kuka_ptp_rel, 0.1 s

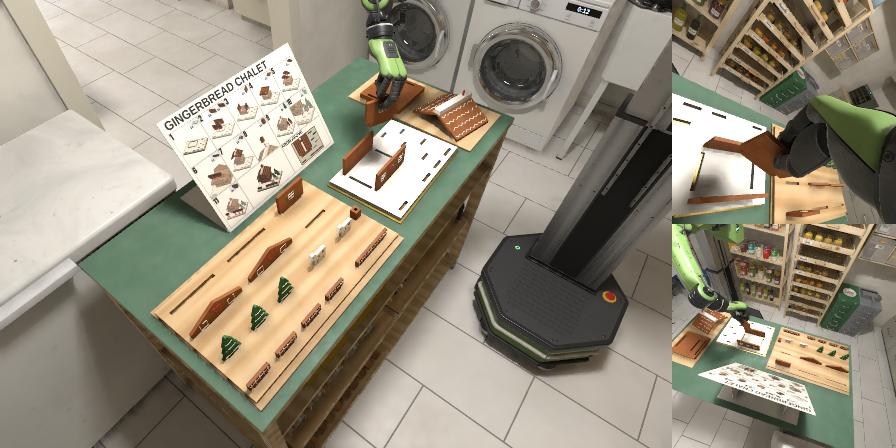R joints -49 108 56 66 46, 432 -580 218, 27 -7 -96, 38 92 4, 2, tips 15 37 124, 23 54 126, 5 54 125, -10 43 55. Torso joints 793. Base. Camera 1173 -122 836, -48 -40 -78, -63 78 -1

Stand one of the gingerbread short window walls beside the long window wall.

PTP_REL {A1 0.65, A2 -0.29, A3 1.24, A4 -2.88, A5 2.28}
GRIP(0.0)
